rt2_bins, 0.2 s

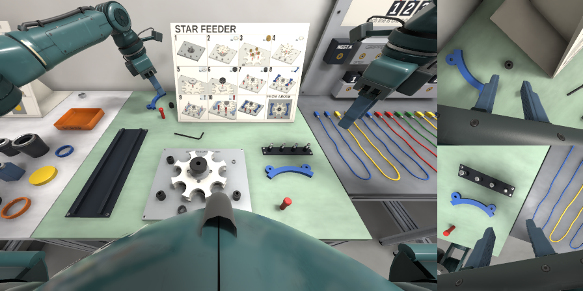R 373 -289 161, 1 1 -100, 58 -82 0, 49. L 626 213 89, 13 -24 -96, -87 -49 1, 35. Base. Head 0 49. Camera 108 0 371, 66 0 -75, 0 -100 0

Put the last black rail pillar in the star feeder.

0 128 128 128 128 128 128 141 133 126 112 127 127 129 173 128 128 128 128 128
